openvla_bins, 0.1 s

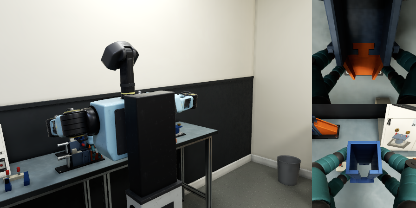R -200 92 1602, -44 58 69, 78 -14 61, 33, tips 19 -25 131, 19 25 131, -19 25 131, -19 -25 131. L -382 318 1476, 4 99 17, -62 -11 78, 60, tips 19 38 130, 19 -38 131, -19 -38 131, -19 38 131. Base. Camera 579, -4 -98 -17

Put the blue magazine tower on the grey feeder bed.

128 128 128 128 128 128 42 128 128 128 128 128 128 128 128 128 128 128 128 128 124 127 128 128 128 140 128 128 128 128 128 128 128 128 128 128 128 128 128 128 128
